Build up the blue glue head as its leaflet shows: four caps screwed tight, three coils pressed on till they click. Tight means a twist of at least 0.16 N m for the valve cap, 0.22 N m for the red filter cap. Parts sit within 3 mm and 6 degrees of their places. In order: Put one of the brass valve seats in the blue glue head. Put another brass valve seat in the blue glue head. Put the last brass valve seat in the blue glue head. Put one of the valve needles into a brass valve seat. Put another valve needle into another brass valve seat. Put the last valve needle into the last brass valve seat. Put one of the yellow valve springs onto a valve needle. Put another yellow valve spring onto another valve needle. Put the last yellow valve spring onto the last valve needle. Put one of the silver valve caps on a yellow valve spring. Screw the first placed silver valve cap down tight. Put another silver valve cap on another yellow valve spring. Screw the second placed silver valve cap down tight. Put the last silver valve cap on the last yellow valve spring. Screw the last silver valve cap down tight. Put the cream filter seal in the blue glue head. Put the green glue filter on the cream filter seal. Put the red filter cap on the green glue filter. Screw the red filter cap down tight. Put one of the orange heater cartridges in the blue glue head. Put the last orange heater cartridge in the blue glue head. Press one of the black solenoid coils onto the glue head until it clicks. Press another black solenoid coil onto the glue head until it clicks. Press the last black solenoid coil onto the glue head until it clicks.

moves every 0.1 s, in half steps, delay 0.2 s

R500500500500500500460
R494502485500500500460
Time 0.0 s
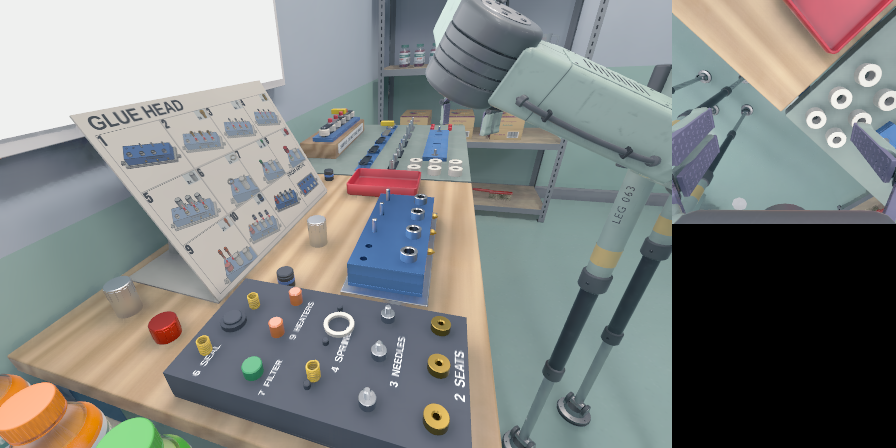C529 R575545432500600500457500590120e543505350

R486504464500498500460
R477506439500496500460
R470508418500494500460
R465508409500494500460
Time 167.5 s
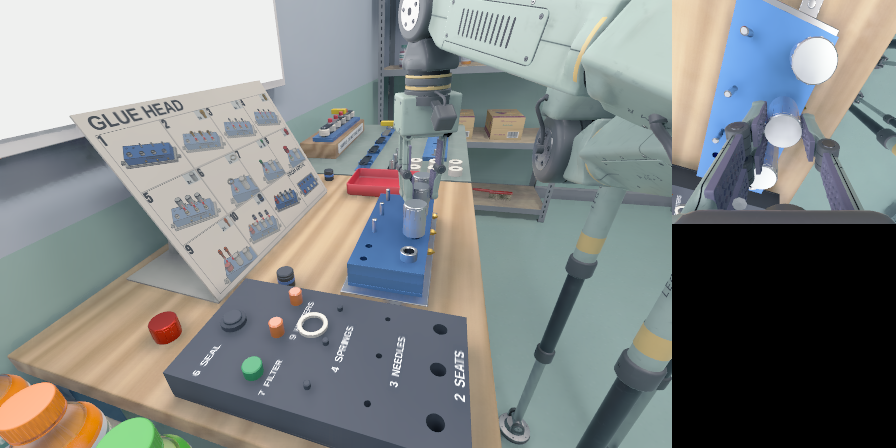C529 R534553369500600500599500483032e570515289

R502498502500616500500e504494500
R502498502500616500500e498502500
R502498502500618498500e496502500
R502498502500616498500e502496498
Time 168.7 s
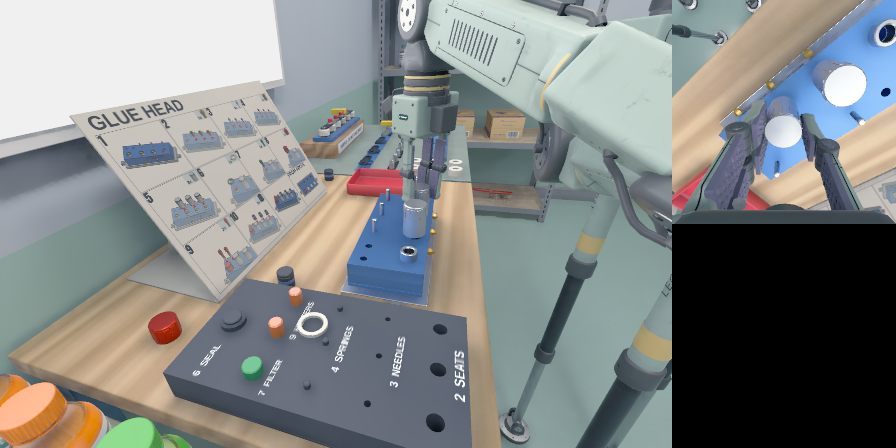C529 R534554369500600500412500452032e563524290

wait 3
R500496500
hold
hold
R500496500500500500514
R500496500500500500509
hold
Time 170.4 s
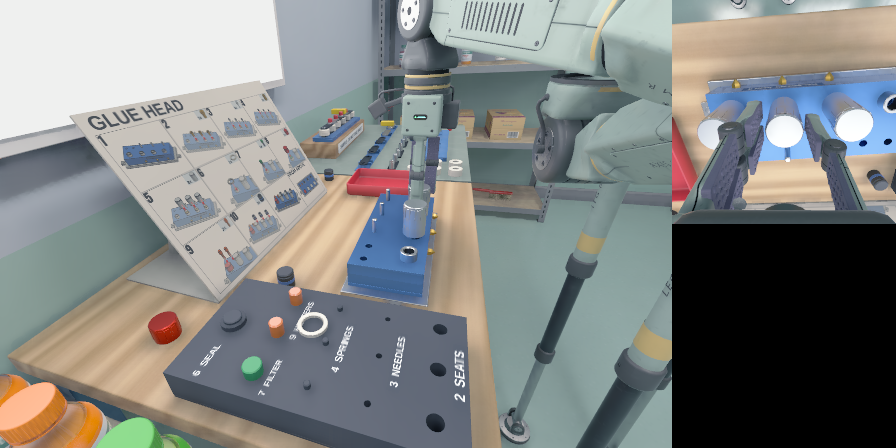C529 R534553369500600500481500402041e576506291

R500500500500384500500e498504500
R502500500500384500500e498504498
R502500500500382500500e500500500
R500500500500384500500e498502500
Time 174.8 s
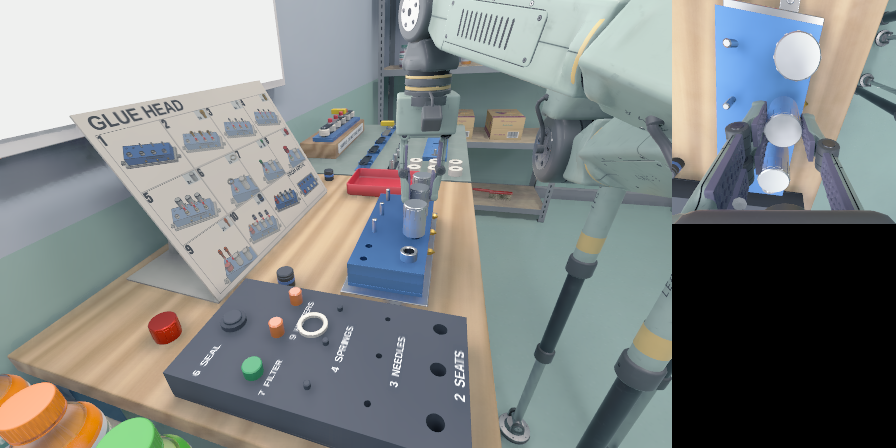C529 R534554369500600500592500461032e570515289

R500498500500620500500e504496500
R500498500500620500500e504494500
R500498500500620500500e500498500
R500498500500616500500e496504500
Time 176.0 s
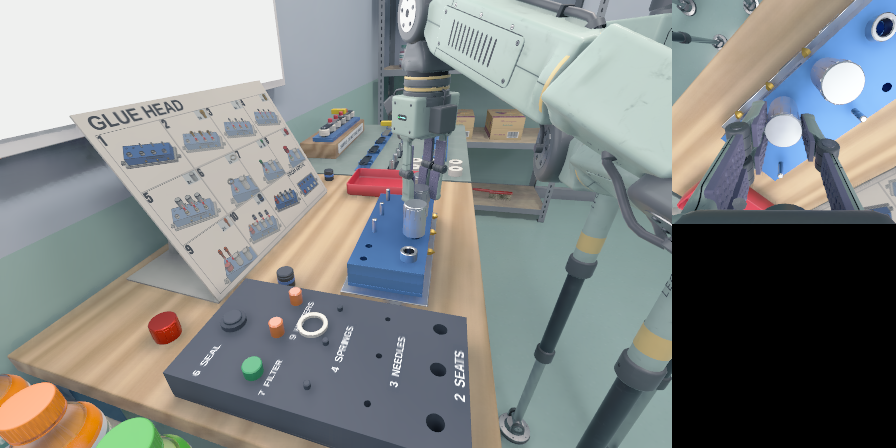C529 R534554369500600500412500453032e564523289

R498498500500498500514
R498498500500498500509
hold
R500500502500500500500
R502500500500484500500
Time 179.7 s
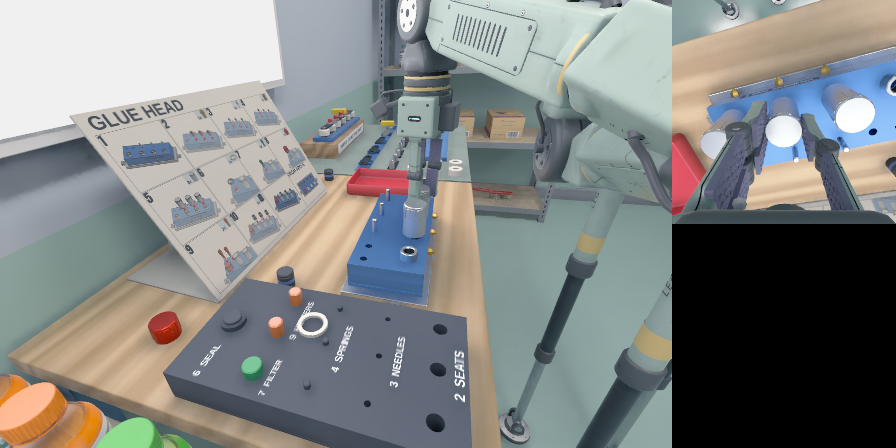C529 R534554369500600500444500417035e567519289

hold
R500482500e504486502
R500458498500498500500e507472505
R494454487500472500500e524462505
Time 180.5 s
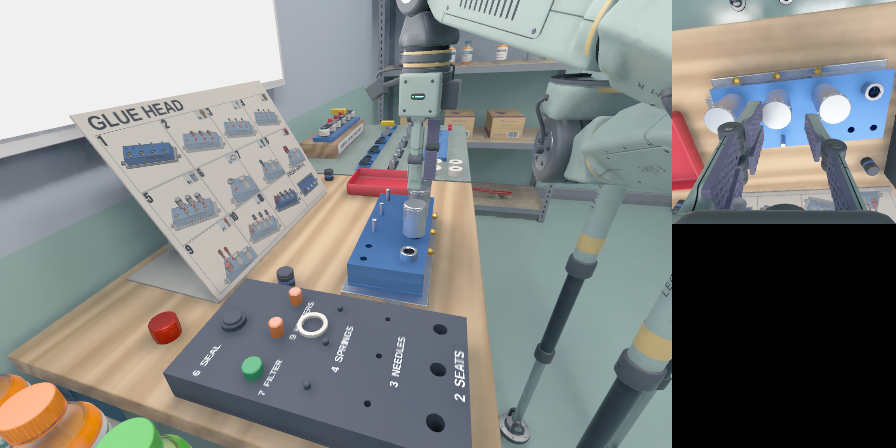C529 R532545366500600500472500404041e575508290

R474500467500406500500e518498498
R474500467500404500500e516498498
R476502467498404502500e510502497
R476504467498404502500e510500497
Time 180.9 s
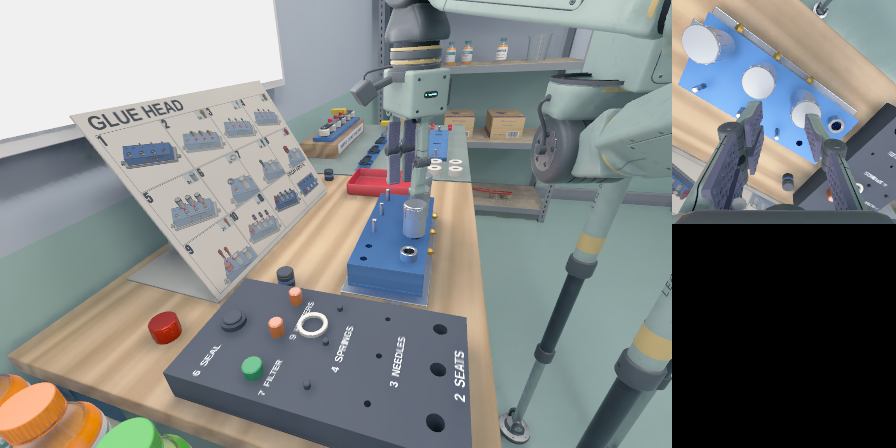C529 R526545358501600501545500410041e581505290

R476506469500404500500e506504497
R476504469500404500500e506504497
R476502467500402500500e506502499
R476502467498402500500e500504498
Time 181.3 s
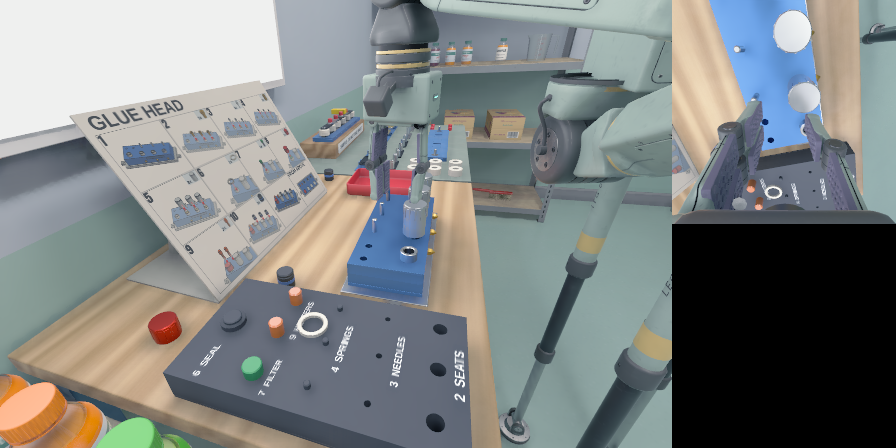C529 R521546351500600500593500463041e583506289

R478504469498406500500e504498500
R476506469500404500500e502502498
R474504469500404502500e502500500
R474504469500406502500e498506498
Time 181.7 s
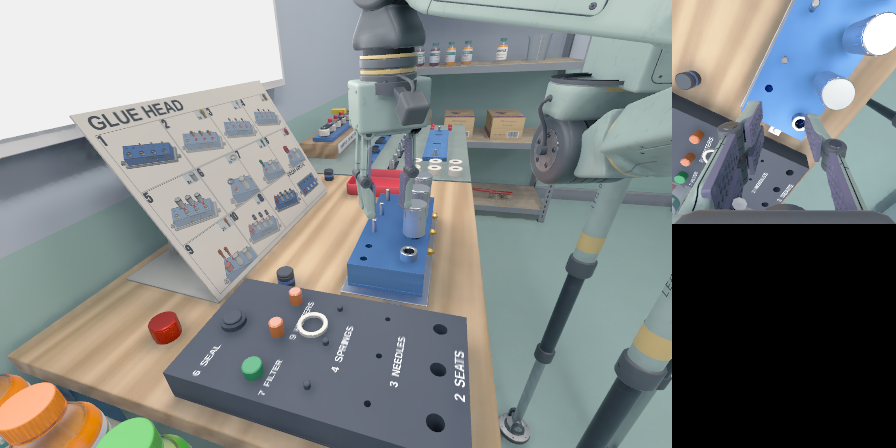C529 R515546344501600500593499536041e584506289

R474504469498402500500e498500500
R474504469500404500500e492506499
R476504469500402500500e500496502
R476504467500404500500e498498502
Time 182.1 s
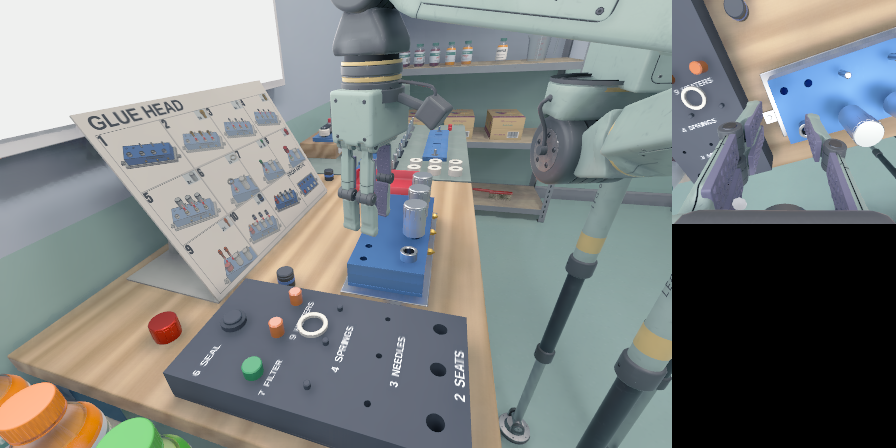C529 R510547337500600500545500589041e583507289

R476504467498404500500e496498501
R474504467498402500500e496498501
R476504467500404502500e494504499
R476504469500406502500e496498501
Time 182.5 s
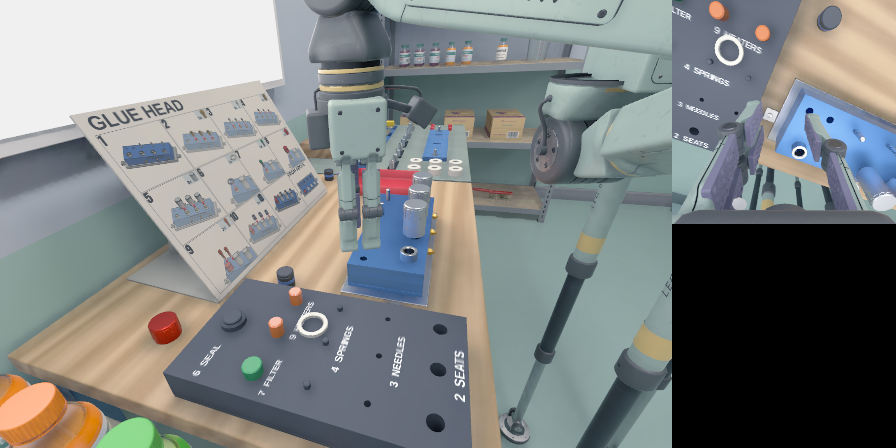C529 R504548330501600500472500596041e582506289

R474506467500406500500e488506501
R476508469500404500500e490504501
R476514467498402500500
R478514469498404500500e490506499
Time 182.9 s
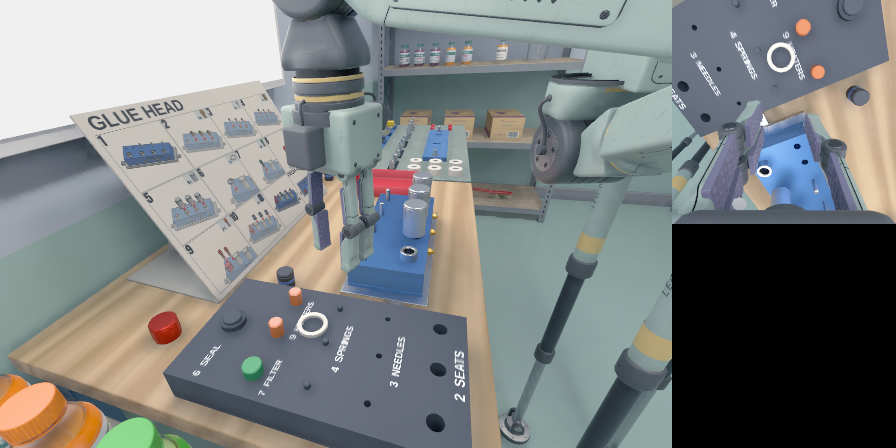C529 R498549323500600501415500553041e580507289

R477518471500404502500e490512497
R479526475500402502500e498498502
R482530480498404500500e497486508
R487530488500422500500e500490504
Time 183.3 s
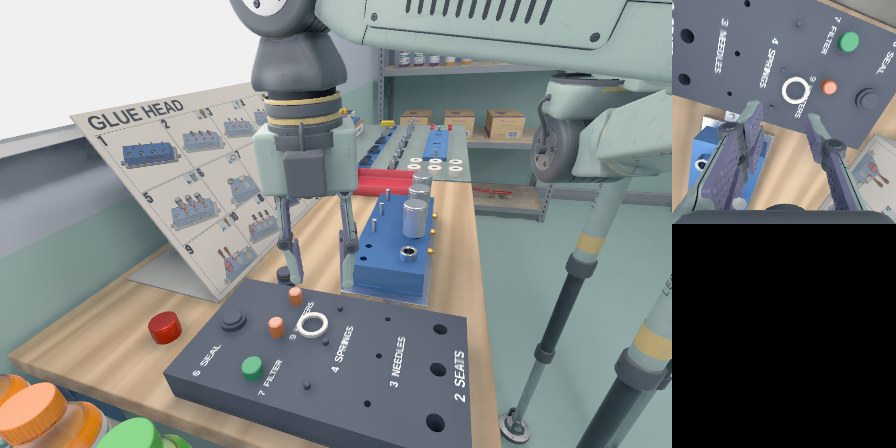C529 R493553316500600501402500482041e578507290

R495530493500444502500
R500522496500466502500
R500510498500488500500
hold
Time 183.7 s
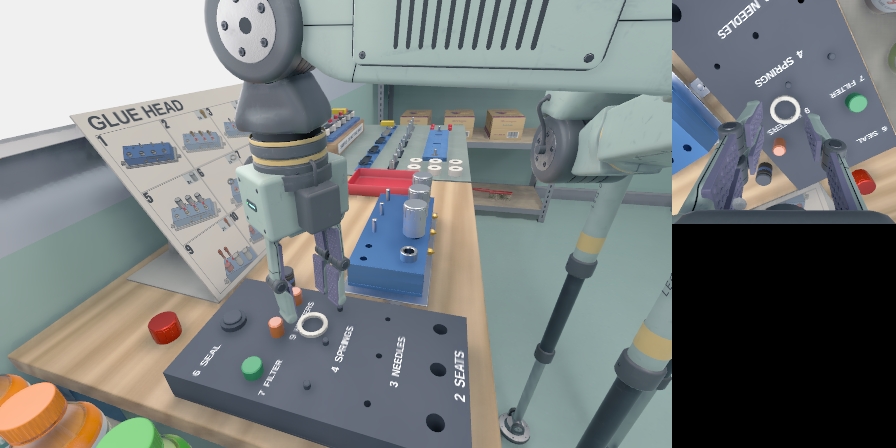C529 R491560313500600500424500434041e578506290

hold
hold
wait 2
R500502500
hold
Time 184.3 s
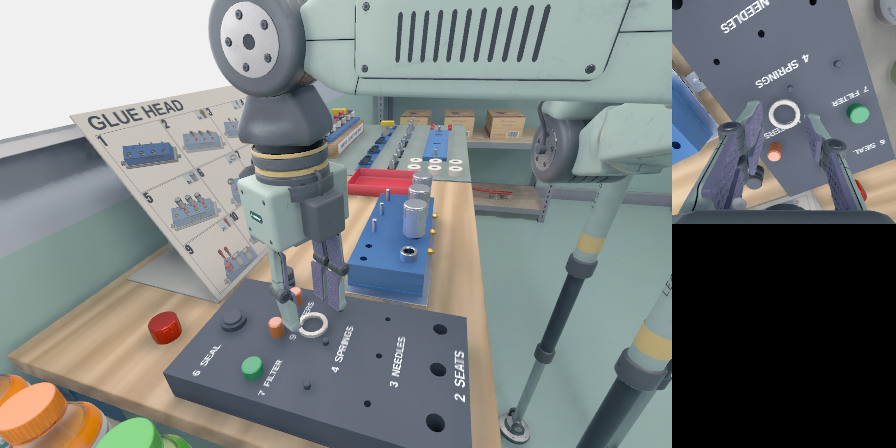C529 R491561313500600500426500433041e578506290

hold
hold
R500510502
R500520502
R500522500
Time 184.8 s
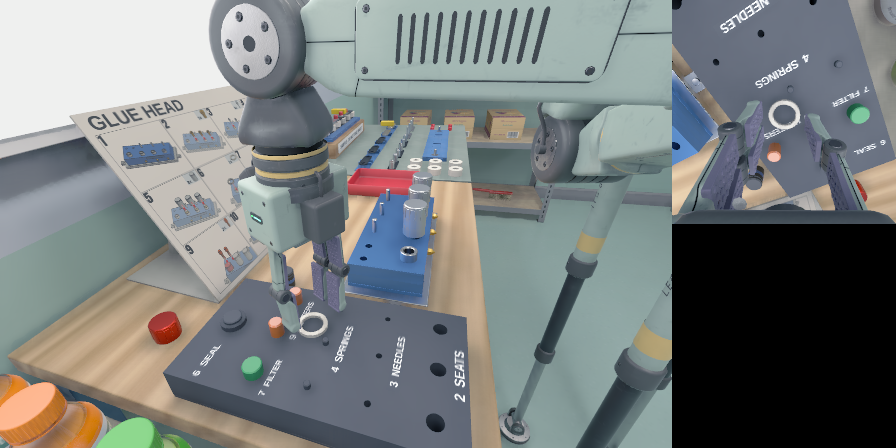C529 R491561313500600500426500433041e578507290

R500516500
R500510500
hold
R500502500
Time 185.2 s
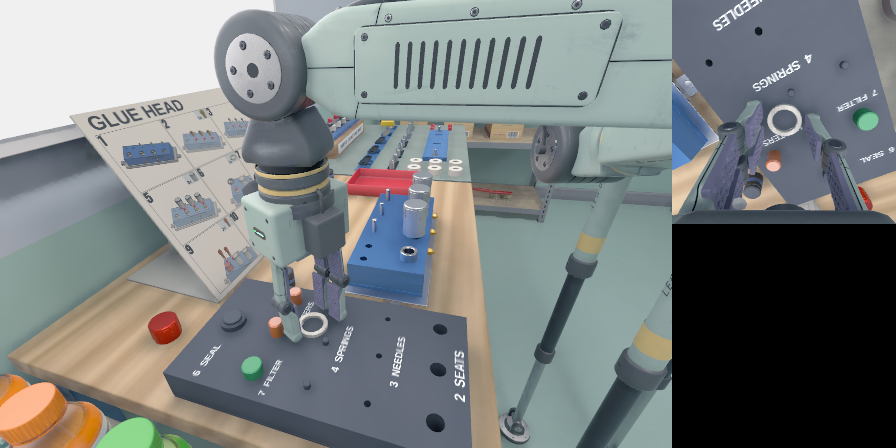C529 R491565313500600500426500433041e578509289

R500500500500500500487
hold
hold
hold
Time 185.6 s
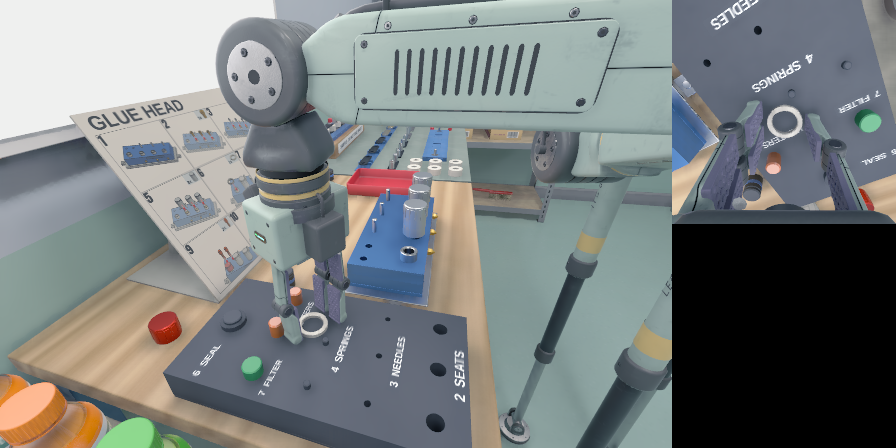C529 R491566313500600500426500433039e578509289

hold
hold
R500500500500500500494
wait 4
R500478500
R506456503500502500500e504494502
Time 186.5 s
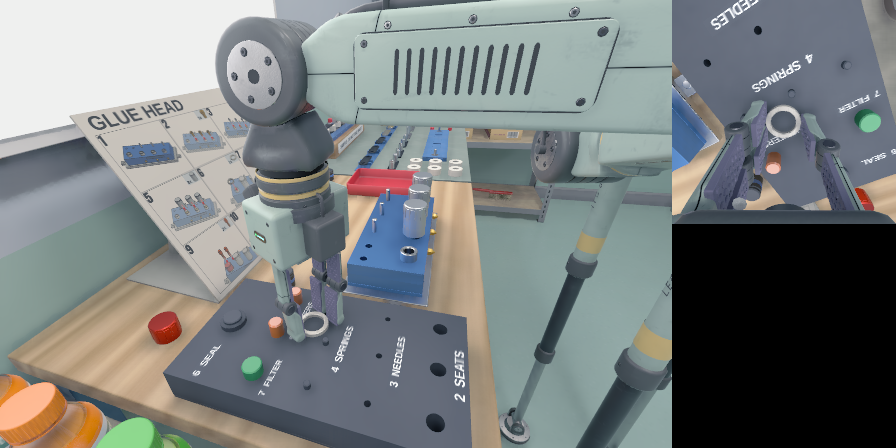C529 R491566313500600500426500433033e578509289

R532456522500510500500e517506494
R557466541500520500500
R570478553500526500500
R577488562500528498500
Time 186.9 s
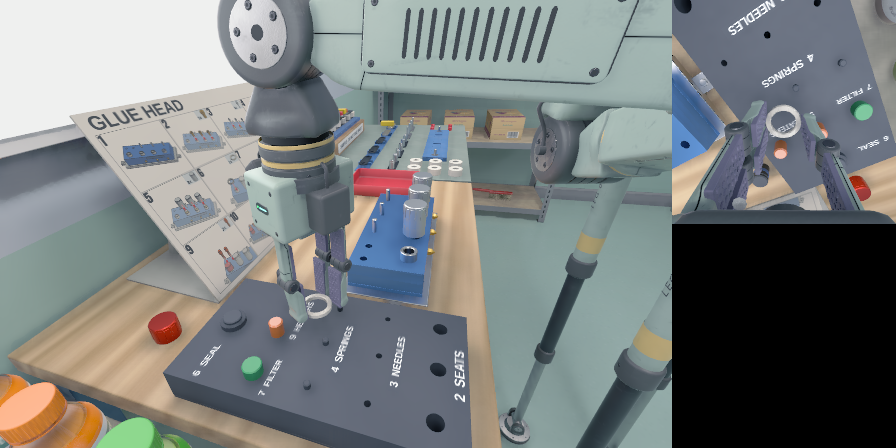C529 R496558317500600500422500437033e582508288

R577496566500528498500
R574500568502528498500e537500496
R567502559502526498500
R557504547500520498500
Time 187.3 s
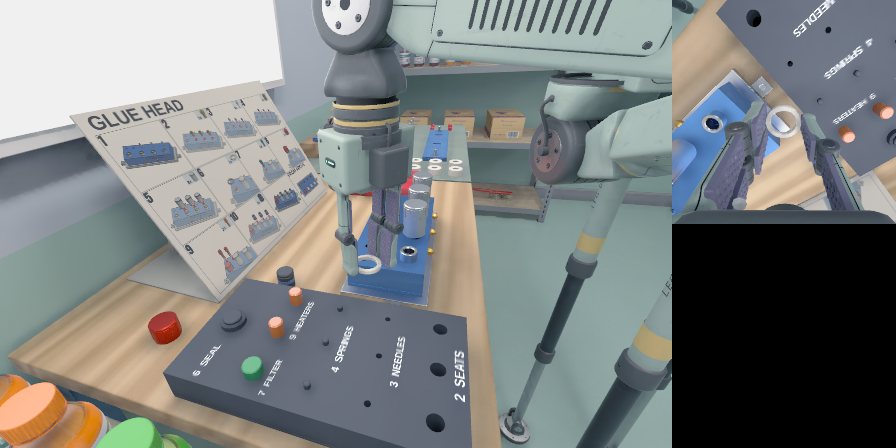C529 R512555330499600499411499454033e592508287

R542510533500514498500
R526514519502508498500
R513512510
R504508502
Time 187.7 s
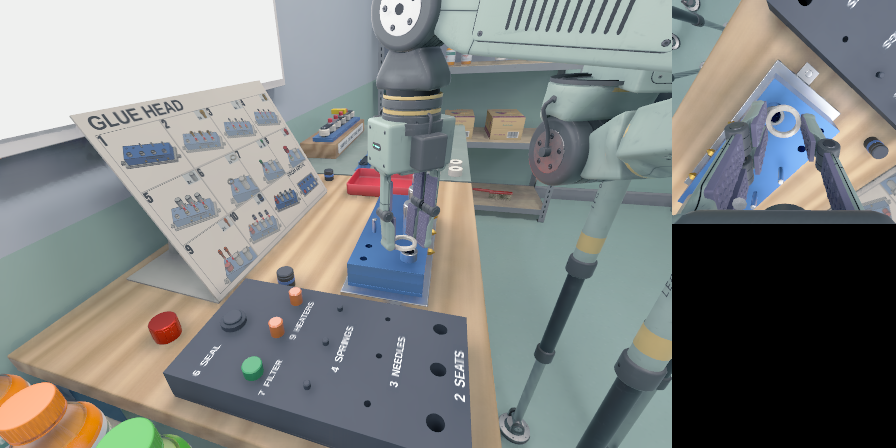C529 R523556339499600499406499467033e596510286

hold
hold
hold
R500502498
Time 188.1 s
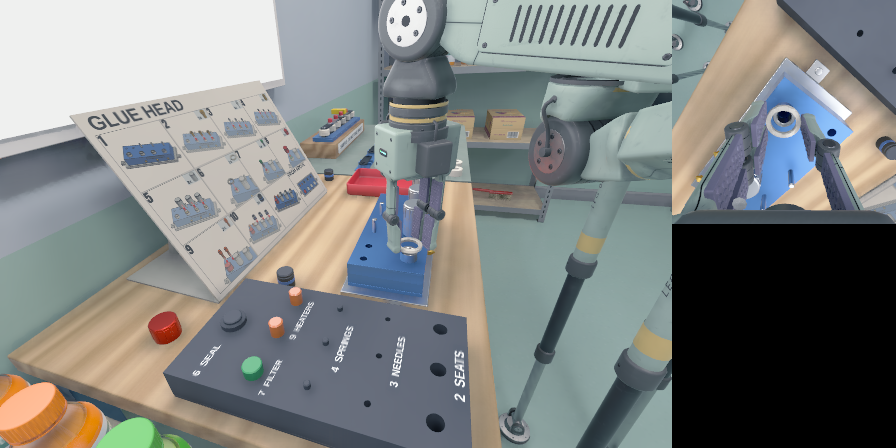C529 R524558340500600500405500467033e596510286

R500506498
R500508498
R500508498
R502510498
R502510500
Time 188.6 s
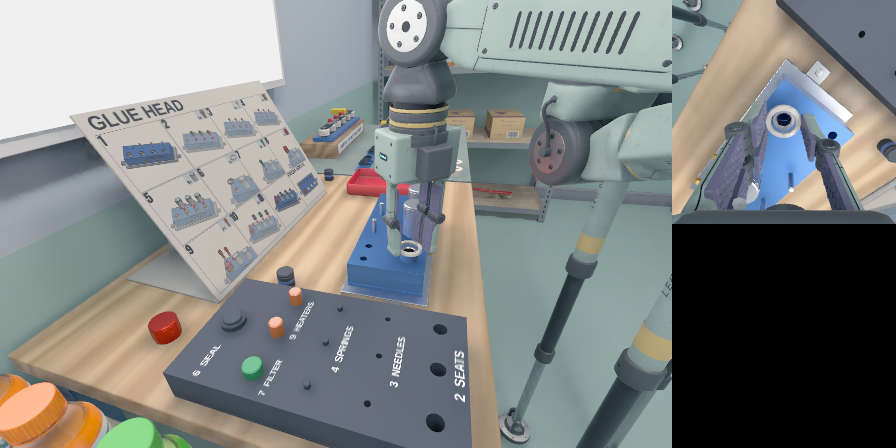C529 R524559339500600500405500467033e596511286

R502510500
R502510500
R500510500
R500510500
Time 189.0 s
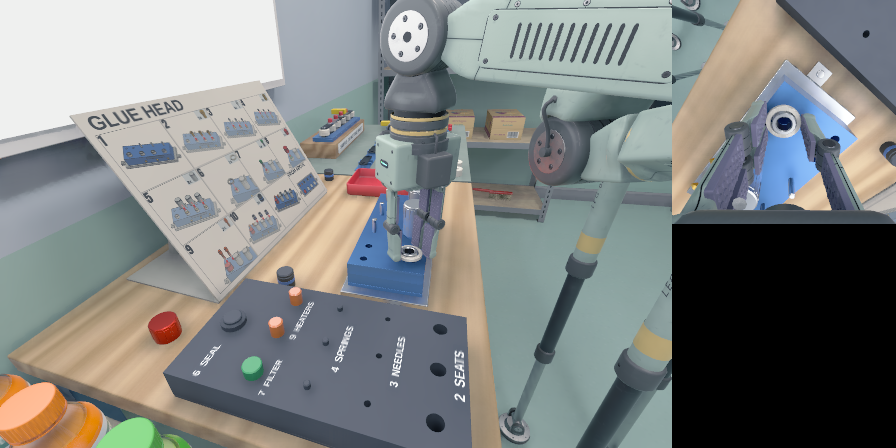C529 R524561339499600500405499467033e596512285

R500508500
hold
hold
R500500500
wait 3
R500500500500500500514
R500500500500500500511
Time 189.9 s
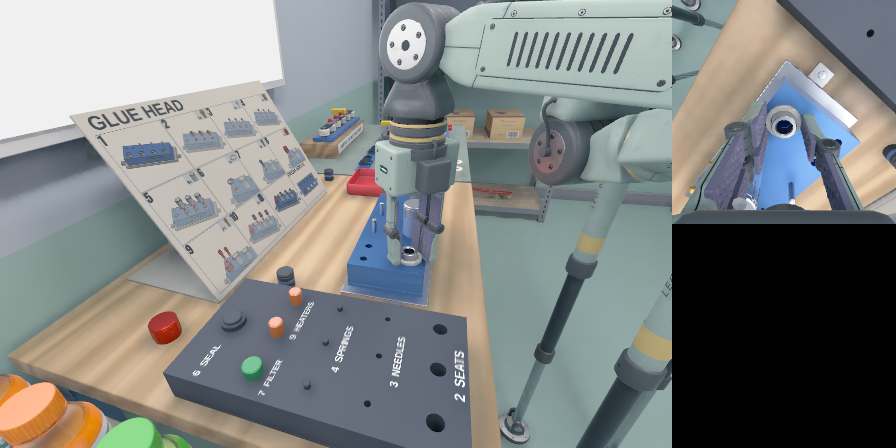C529 R524563339500600500405500467033e596513285

hold
hold
hold
hold
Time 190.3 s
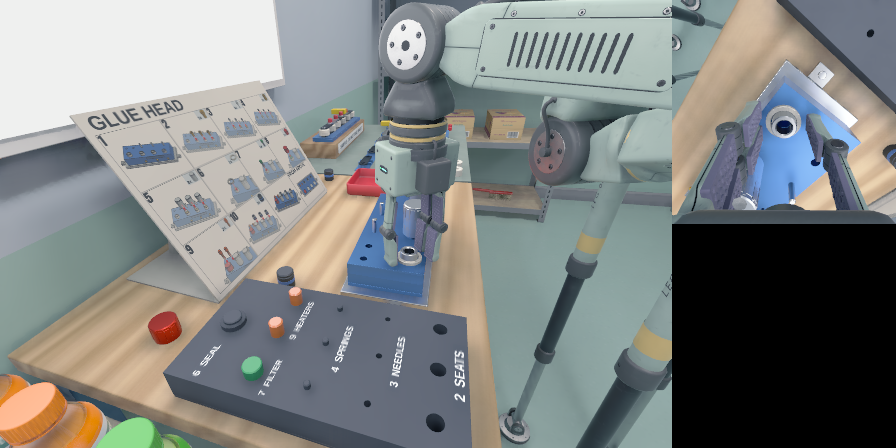C529 R524563339500600500405500467044e596513285

R500492500500500500489
R498474498
R491454491
R473438476
R453442460
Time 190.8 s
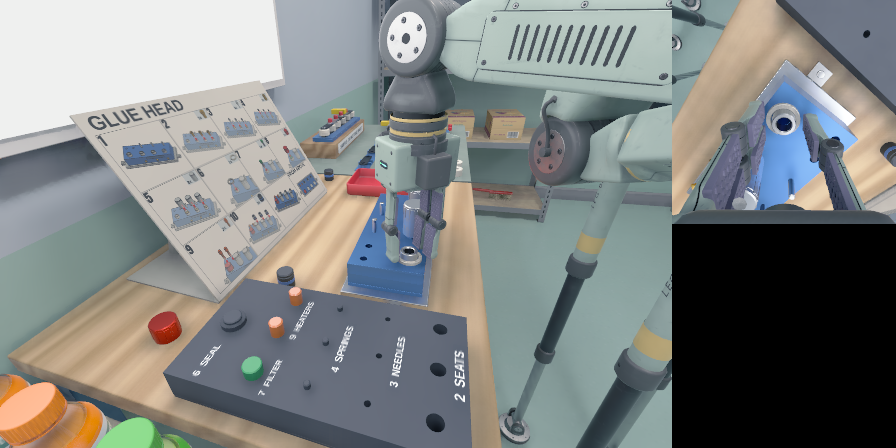C529 R524559339500600500405500467033e596511286

R438468446
R427492435e461498505
R423510434
R425518436
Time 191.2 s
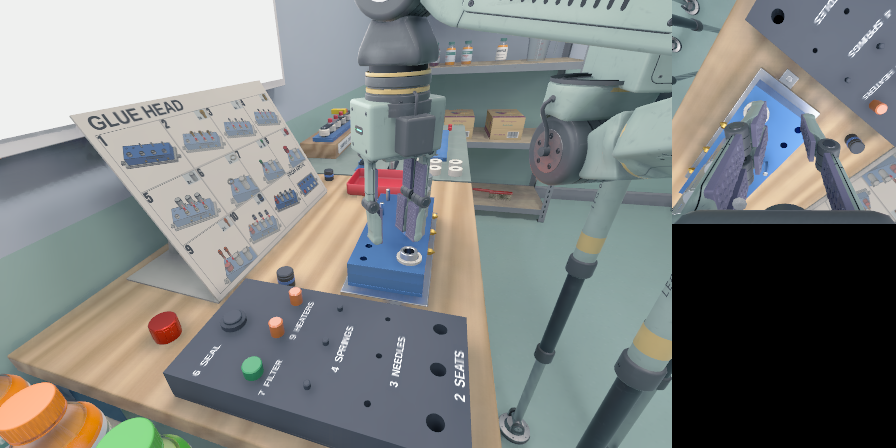C529 R513549329500600501405500467033e589509287

R422520434
R420522434e447514506
R422522434e446510510
R425522436e444512511
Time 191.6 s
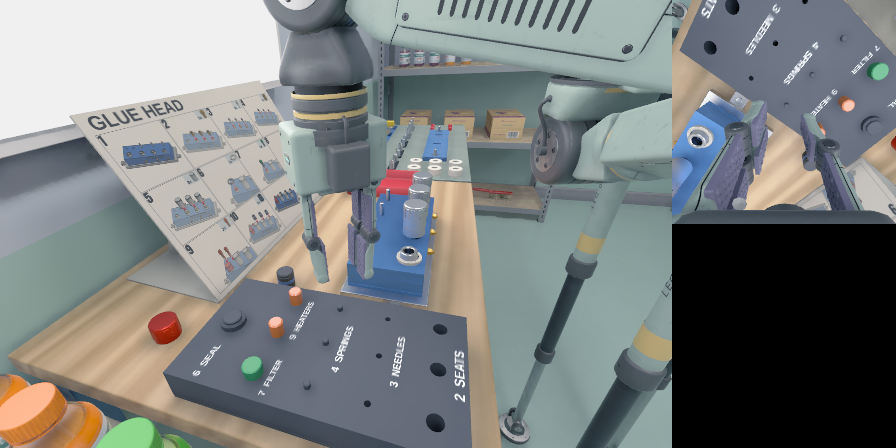C529 R496552315501600501405501467033e578512288

R434524444e450516510
R449526457e461512509
R467526472e473514505
R482522486
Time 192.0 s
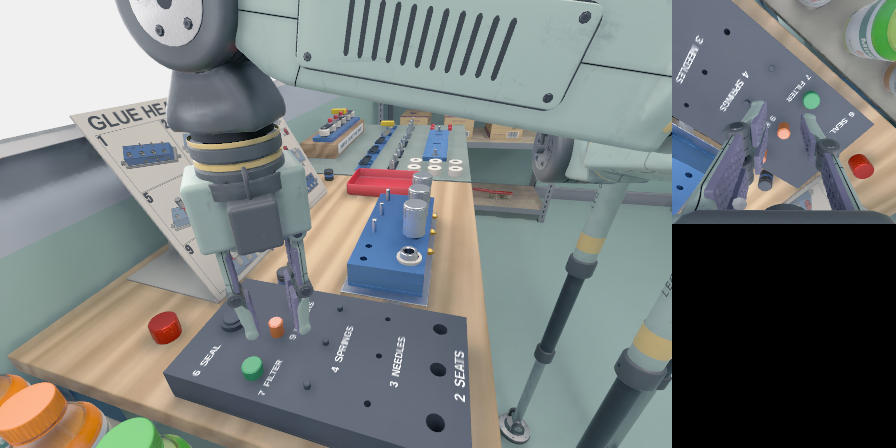C529 R481557302501600501405501467033e567515290

R493514495
hold
hold
hold
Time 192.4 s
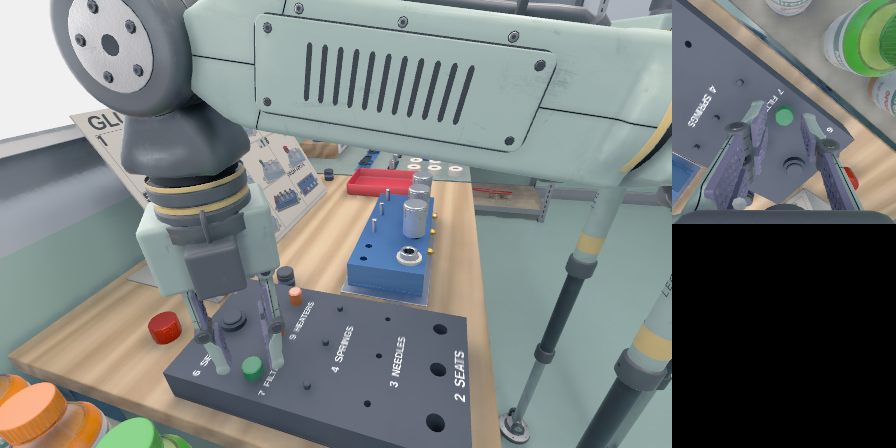C529 R477561299500600501405500467033e565517290

R500516500
R500530502
R500526502
R500510500
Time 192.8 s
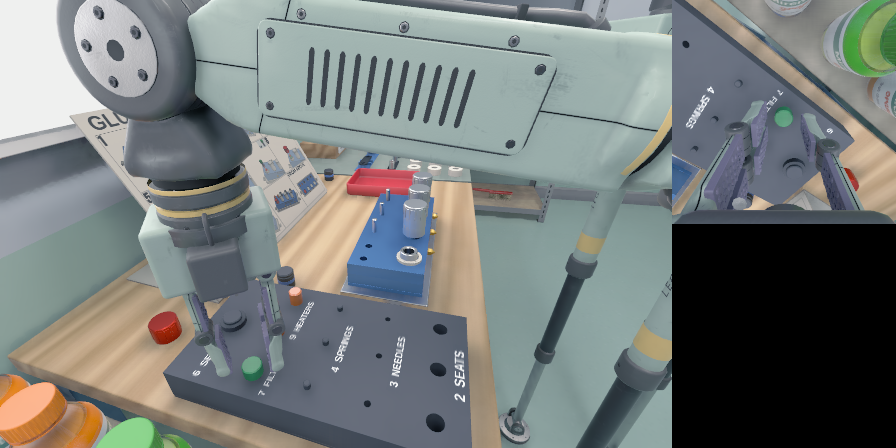C529 R477563299500600500405500467033e566519290

hold
R500500500500500500476
hold
hold
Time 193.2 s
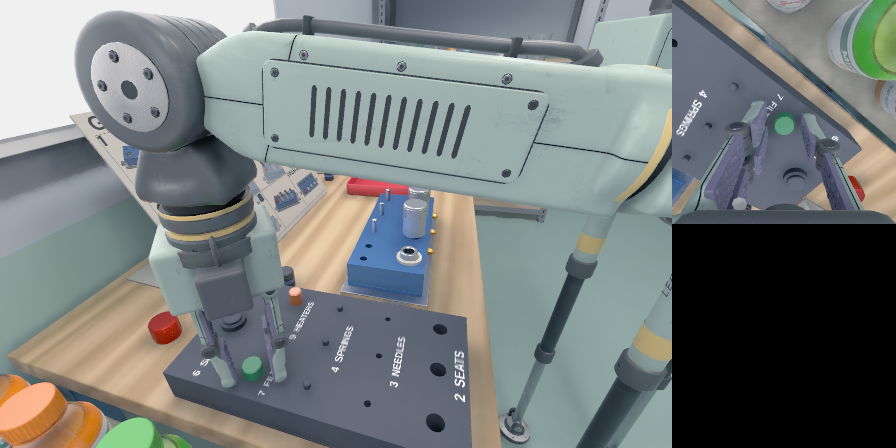C529 R477565299500600500405500467033e566520289

hold
hold
hold
hold
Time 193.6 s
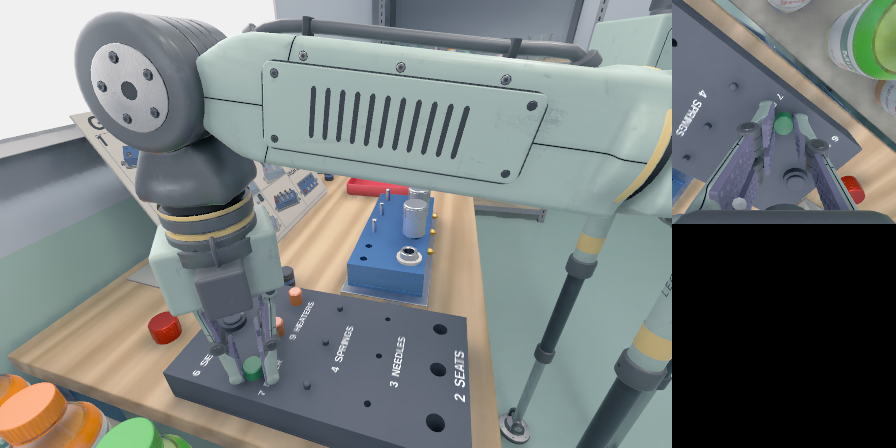C529 R477565299500600500405500467018e566520289

hold
R500476498
R500448498
R504420502e494456515
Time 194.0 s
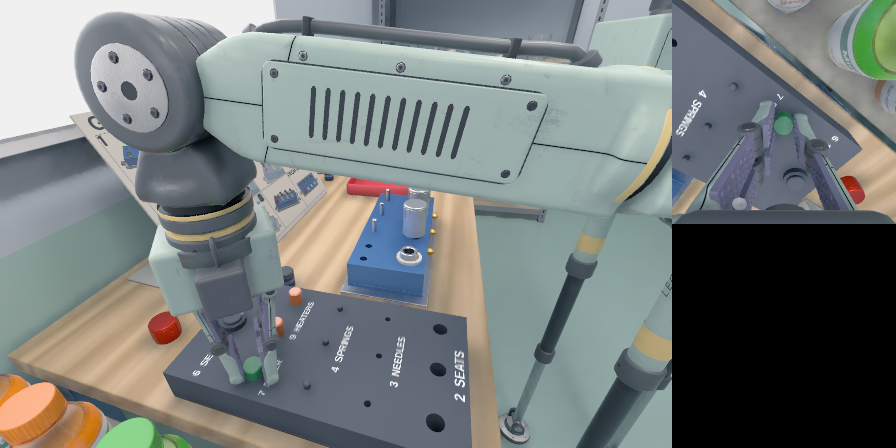C529 R477564299500600500405500467018e566519290

R511408511e500446518
R538434535
R566470556
R582490569
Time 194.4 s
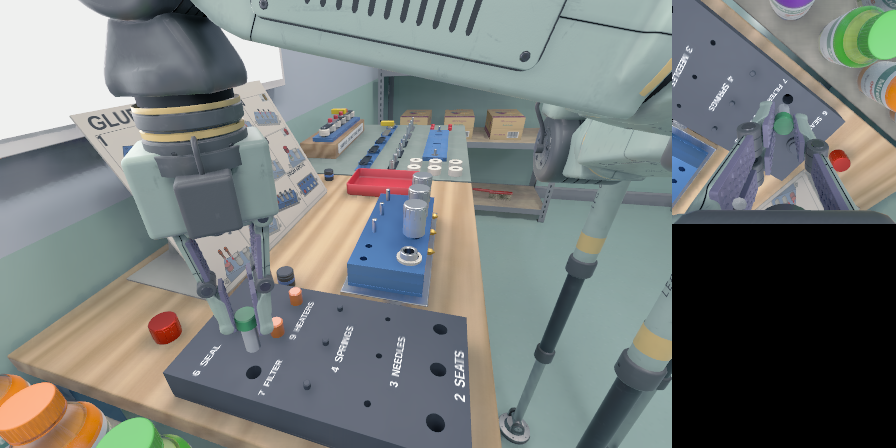C529 R481547303499600500405499467018e568510292

R586498573e564490486
R583502575e556488491
R581502575e549492494
R585502575e549494496
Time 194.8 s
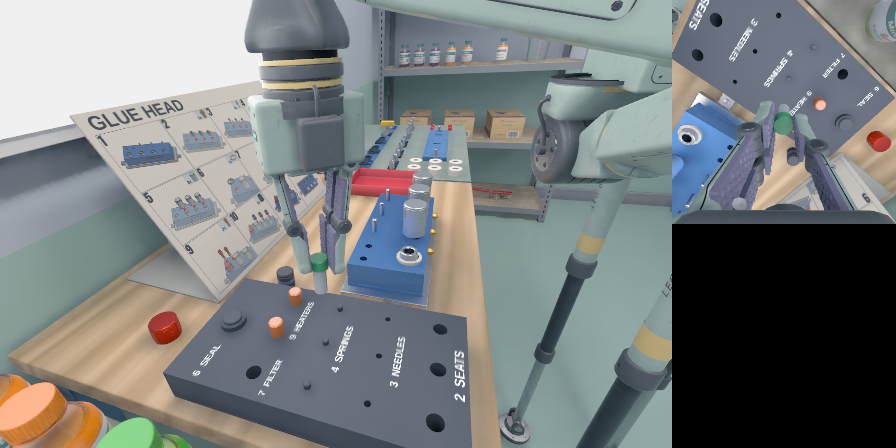C529 R499545318499600499405499467018e582508289

R586504573e547492498
R580506568
R569510559
R549514542
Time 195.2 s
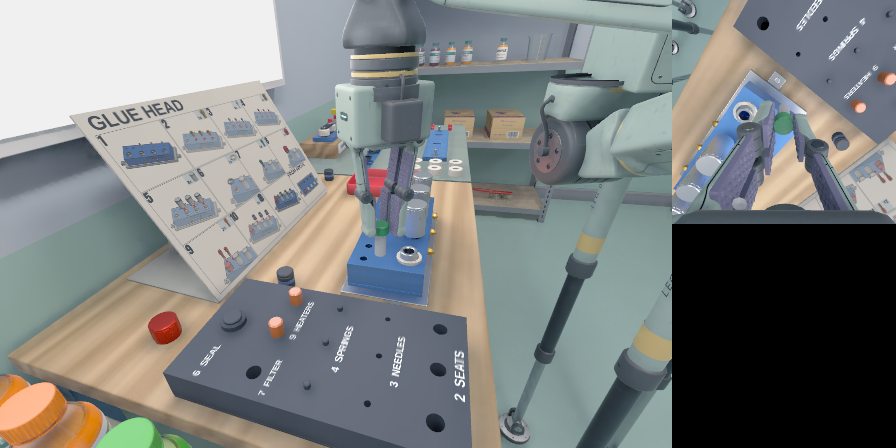C529 R517546334499600499405499468018e592506288

R529518524
R513514510
R504508502
hold
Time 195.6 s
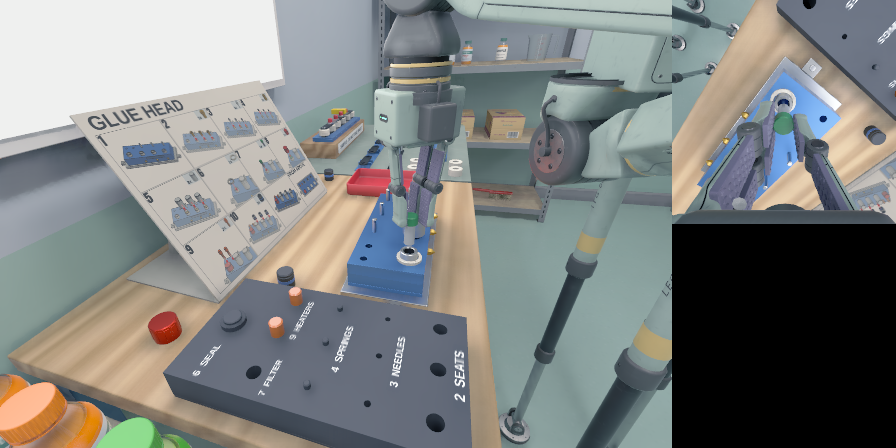C529 R524549340500600500405500467018e596507287

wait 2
R498502498
R499506496
R499508496
R498510498
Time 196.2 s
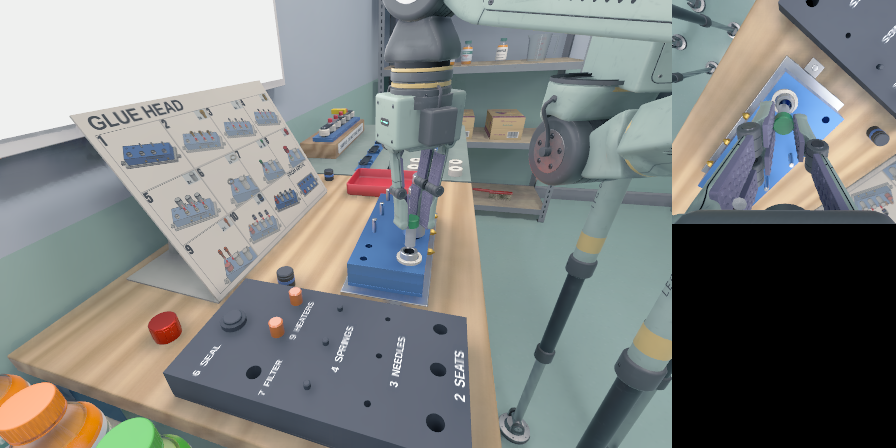C529 R524550340500600500405500467018e596507287

R498512498
R500510500
R500508500
R500510500
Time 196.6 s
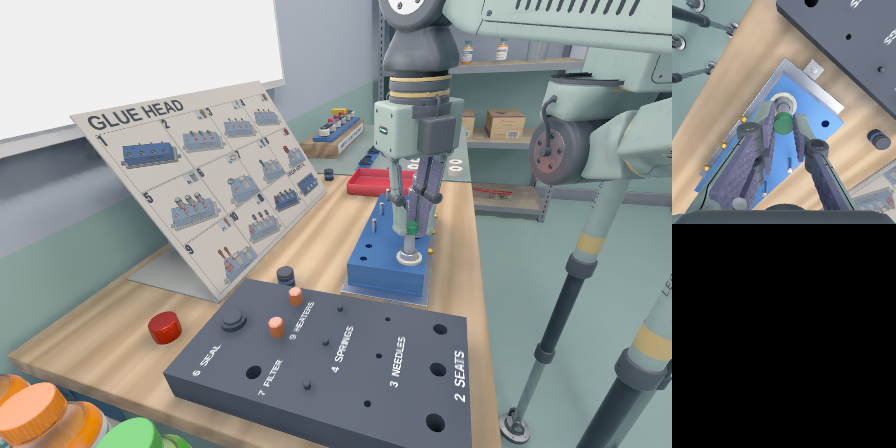C529 R524552339500600500405500467018e596509287

R500510500
R500510500
R500510500
R500510500
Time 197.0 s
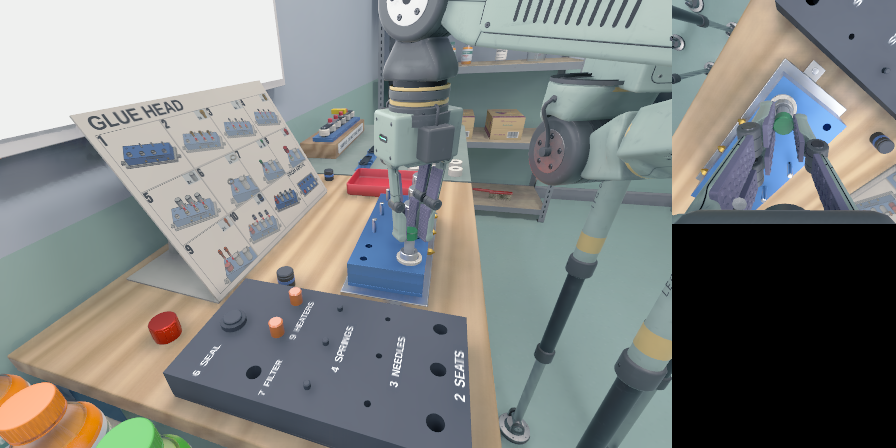C529 R524554339500600500405500467018e596510286

R500510500
R500510500
R500510500
R502510500
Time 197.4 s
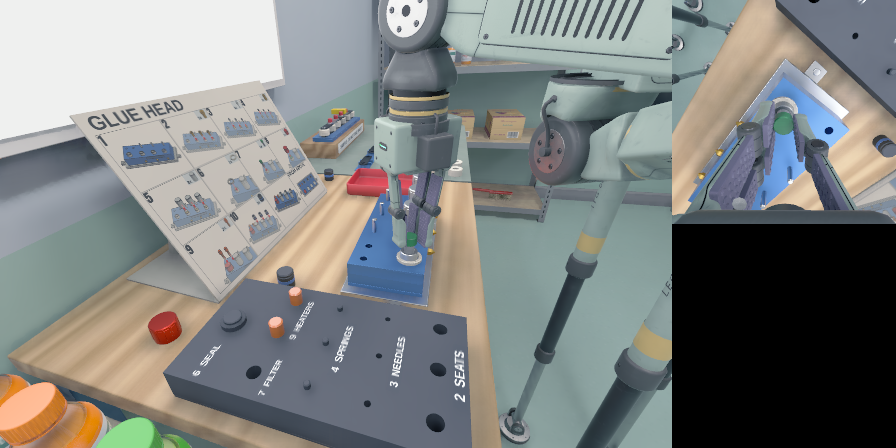C529 R524556339500600500405500467018e596511286

R502510500
R500508500
R500506498
R500504500
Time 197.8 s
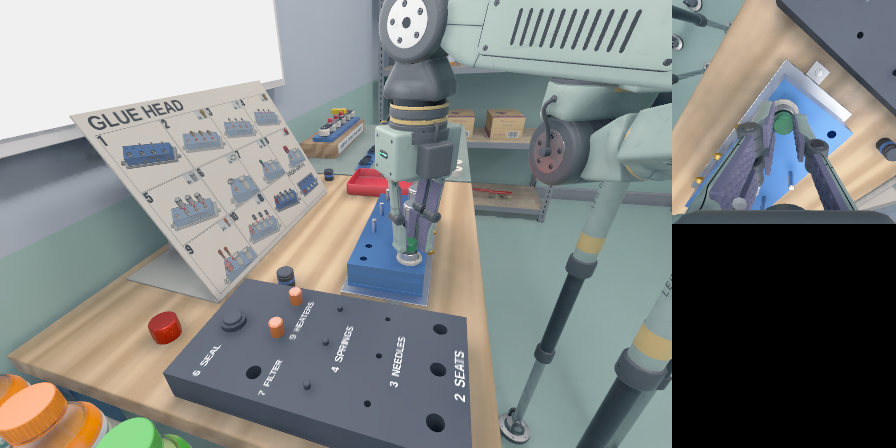C529 R524559339500600500405500467018e596512286

R500502500
hold
hold
R500502500500500500514
R500502500500500500511
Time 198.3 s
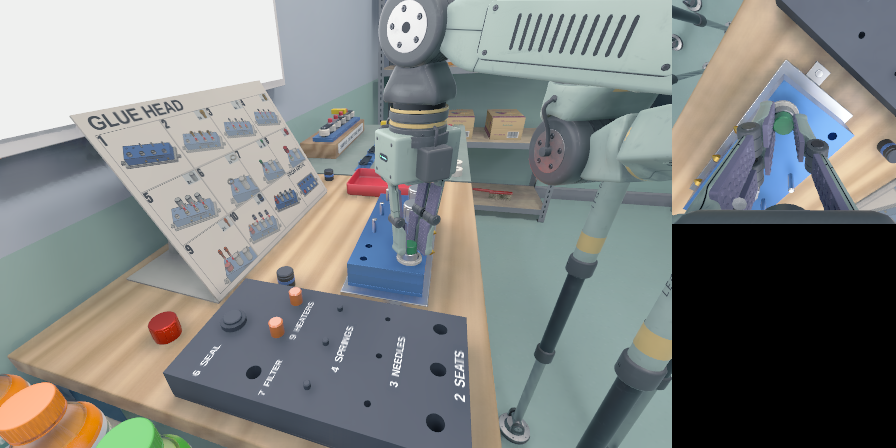C529 R524559339500600500405500467018e596512285

hold
hold
hold
hold
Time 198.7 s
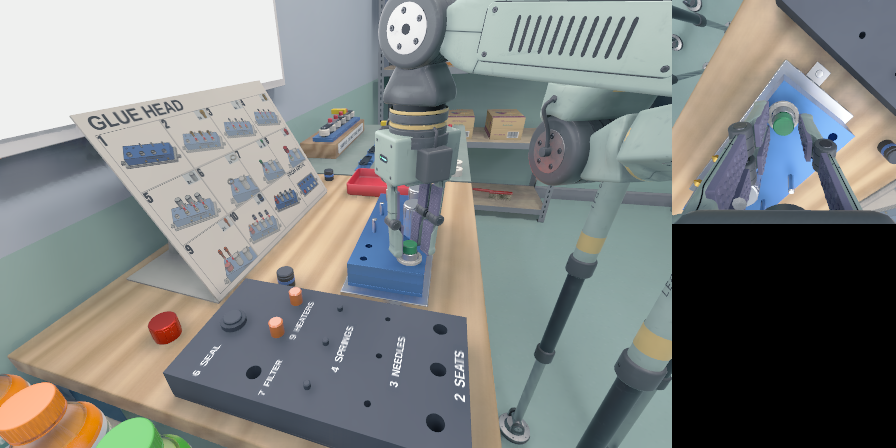C529 R524559339500600500405500467029e596512285

R498486500500502500518e500490504
R496462500500504500500e497480508
R472450495500508500500e477478509
R435456486500516500500e444484511
R408476481500522498500e422494511
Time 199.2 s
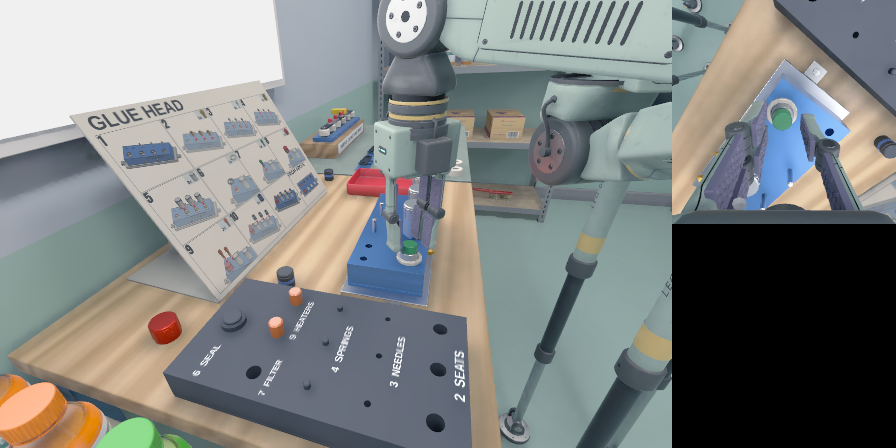C529 R523554339500600500405500470040e594509287

R396502479500524500500
R394518479498524502500
R396524479498524502500
R394524479500524502500e421518520
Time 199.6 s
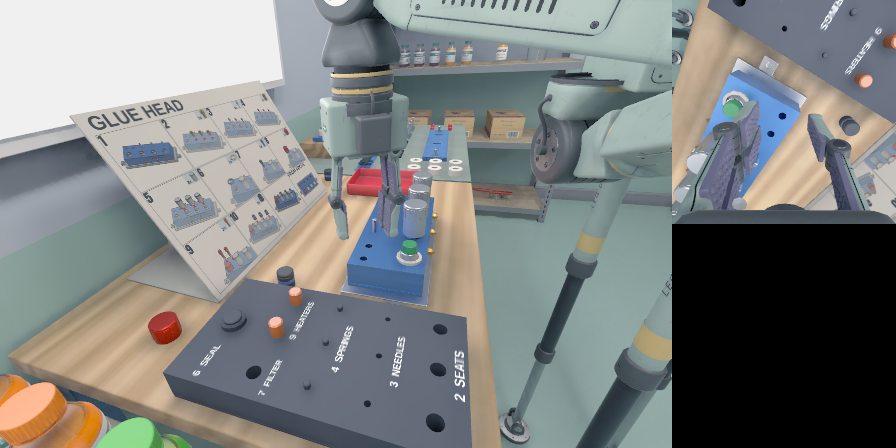C529 R503550335501600501401501485047e576510289

R394524479500524502500e424516525
R394522477498524502500e422518531
R392524477498524502500e421520537
R392526477500524504500e422522541
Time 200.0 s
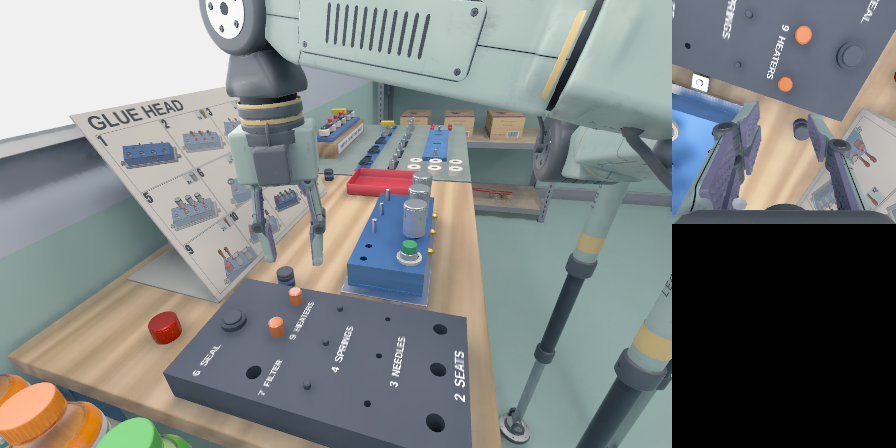C529 R480555330501600501400501504047e557514295

R392526477500524504500e424522547
R396528477498524504500e421520555
R408530481498520504500e429520556
R427530485498516502500e445522550
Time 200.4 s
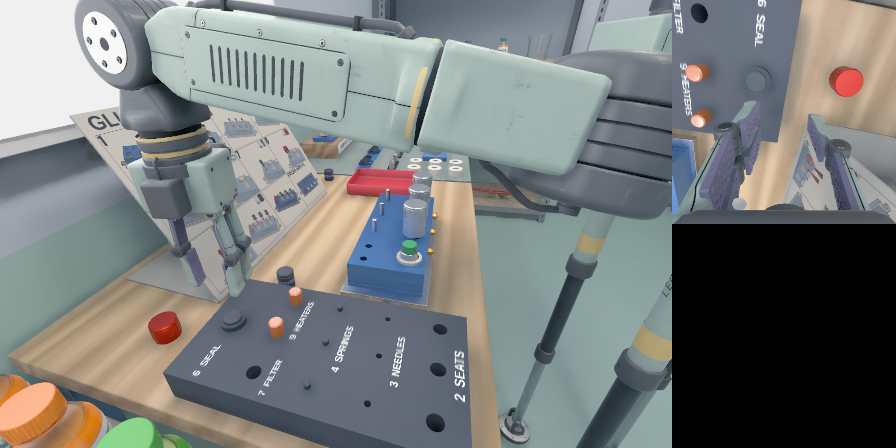C529 R456560325501600501402501522047e539518306

R451530490498510502500e463514536
R474524495e484508516
R490512497500502504500e496508500
hold
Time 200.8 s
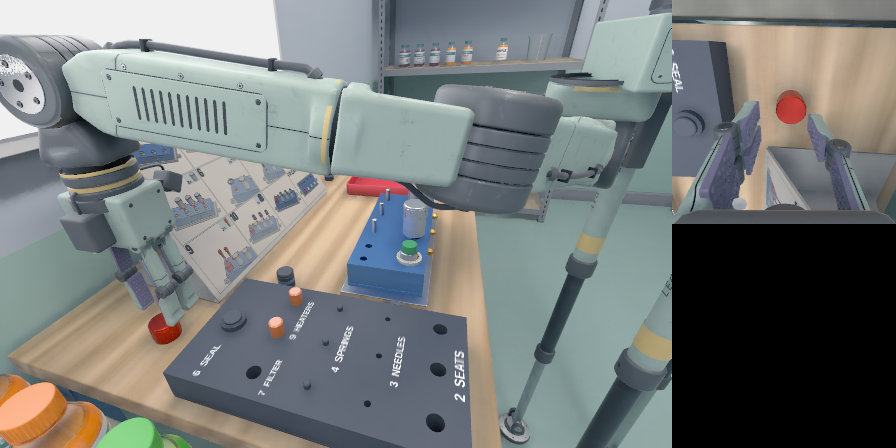C529 R442566322501600500405501532047e530522315

hold
hold
R500512500
R500522502
